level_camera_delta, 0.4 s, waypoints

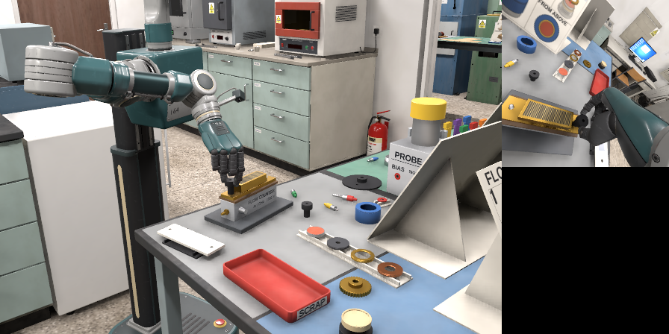R -57 410 1053, 0 100 0, 56 -1 -83, 9, tips 10 29 124, 19 64 126, 7 44 72, -10 40 64, -22 40 58. Base. Camera 524, -1 34 94, 100 2 0

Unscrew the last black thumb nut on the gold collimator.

R500501500500500500491t498519497i503482495m500500499r500500500l500500499 B500500500
